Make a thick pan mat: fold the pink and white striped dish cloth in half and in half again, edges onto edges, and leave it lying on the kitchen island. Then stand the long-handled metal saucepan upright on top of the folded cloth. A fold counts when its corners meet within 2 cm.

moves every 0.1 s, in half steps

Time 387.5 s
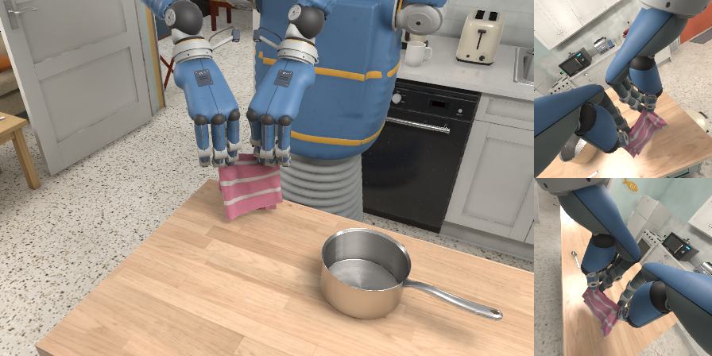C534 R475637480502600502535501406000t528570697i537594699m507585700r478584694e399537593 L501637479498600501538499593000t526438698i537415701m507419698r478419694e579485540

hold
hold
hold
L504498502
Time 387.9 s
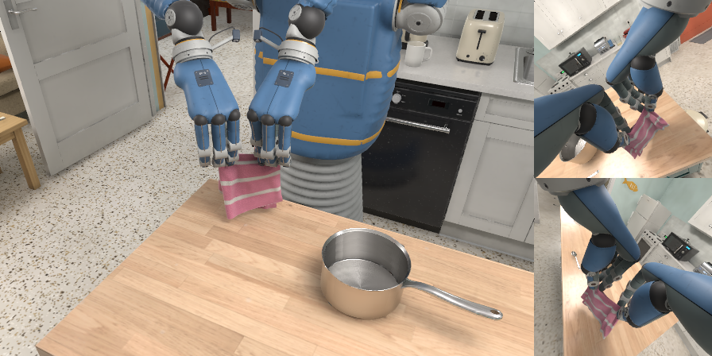C534 R475637480502600502535501406000t528570697i537594699m507585700r478584694e399537593 L501637479498600502538499593000t526438698i537415701m507419698r478419694e580485539

hold
hold
hold
Li499518493m501501499r500497500
Li501494501m501493500r501493500
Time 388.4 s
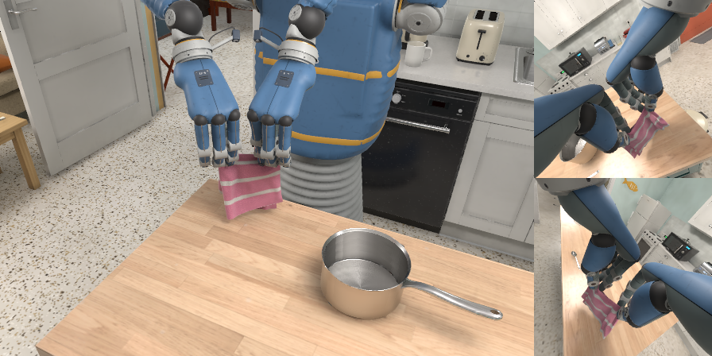C534 R475637480502600502535501406000t528570697i537594699m507585700r478584694e399537593 L501637479498600502538499593000t526437698i537414702m507417698r478417693e580485539

hold
Li501494501m500493500r501494500
Li500501499m500493499r500494500
Lm500493499r500494499
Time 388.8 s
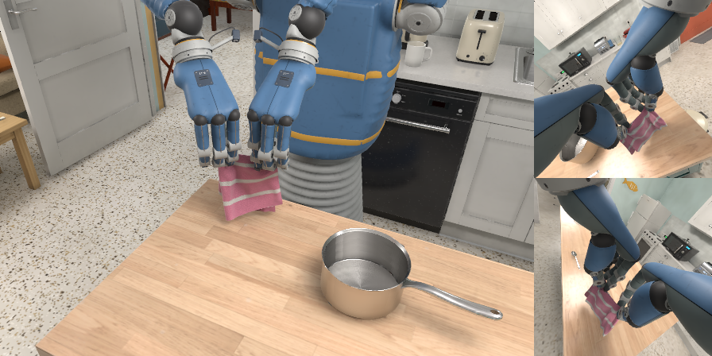C534 R475637480502600502535501406000t528570697i537594699m507585700r478584694e399537593 L502637479498600502538499593000t528417691i539397705m507402699r479409693e580485539

Li499508498m500493499r500494499
Li499512497m500492500r500494499
Lm500492500r499492500
Li499513497r499491501
